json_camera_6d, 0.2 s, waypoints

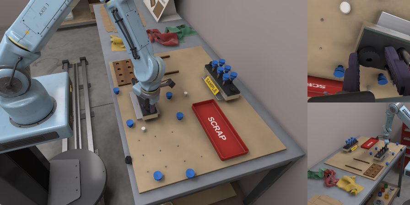R -9 25 787, 2 68 73, -73 -49 48, 36. Base. Camera 683, -2 -68 -73
{"arm": {"position": [-0.009, 0.025, 0.787], "rotation": [-0.685, 0.542, -0.487, -0.728, -0.488, 0.482], "gripper": 0.036}, "base": [0.000, 0.000, 0.000]}

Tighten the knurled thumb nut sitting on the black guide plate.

{"arm": {"position": [-0.009, 0.025, 0.787], "rotation": [-0.660, 0.559, -0.503, -0.751, -0.469, 0.465], "gripper": 0.042}, "base": [0.000, 0.000, 0.000]}
